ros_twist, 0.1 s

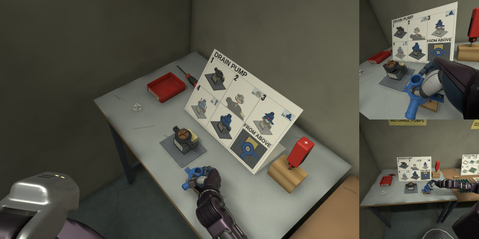R 472 -16 108, 22 75 -63, 96 -29 -1, 15, tips 12 20 104, 13 57 105, 5 38 53, -8 36 47, -18 35 43. Base. Camera 82 -195 891, 54 35 -77, 55 -84 0

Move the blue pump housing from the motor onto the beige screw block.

twist: {linear: {x: 0.000, y: -0.003, z: -0.009}, angular: {x: 0.00, y: 0.00, z: 0.00}}
gripper: {position: 0.000}
thumb: {thumb_x: 0.000, thumb_y: 0.000, thumb_z: 0.000}
index: {index_x: 0.000, index_y: 0.000, index_z: 0.000}
middle: {middle_x: 0.000, middle_y: 0.000, middle_z: 0.000}
ring: {ring_x: 0.000, ring_y: 0.000, ring_z: 0.000}
little: {little_x: 0.000, little_y: 0.000, little_z: 0.000}
cmd_vel: {linear: {x: 0.000, y: 0.000}, angular: {z: 0.00}}
